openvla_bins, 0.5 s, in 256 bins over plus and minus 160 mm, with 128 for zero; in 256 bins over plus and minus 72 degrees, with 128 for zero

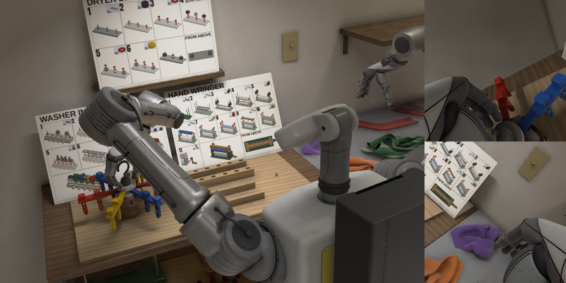R 528 -139 1564, 8 90 42, -46 -34 82, 104, tips 9 -10 133, 25 112 135, 7 113 135, -11 113 131. L -260 109 1432, 8 90 44, 83 -30 47, 41, tips 14 -22 134, 25 -80 135, 6 -79 135, -11 -80 132. Base. Camera 826, -8 -90 -42

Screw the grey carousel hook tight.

128 128 128 128 128 128 255 128 128 128 128 128 128 128 128 128 128 128 128 129 128 129 123 72 103 66 129 121 127 128 136 128 128 134 128 128 136 128 128 128 128
